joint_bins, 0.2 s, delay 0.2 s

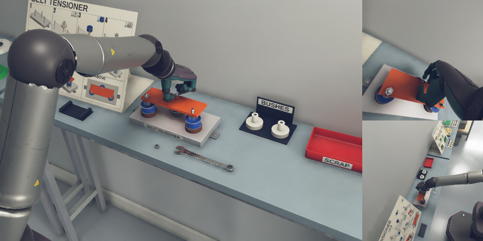R joints 12 31 17 86 -30 31 33, 661 3 956, -2 1 -100, 98 -18 -2, 10, tips 18 29 106, 18 64 108, 6 44 74, -10 40 64, -22 40 58. Torso joints 607. Base. Camera -100 -523 1641, 64 43 -64, 52 -85 -6

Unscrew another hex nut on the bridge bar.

109 147 113 97 136 184 186 26 128 128 128 128 128 128 128 128 128 128 128 128 128 128 129 128 128 128 128
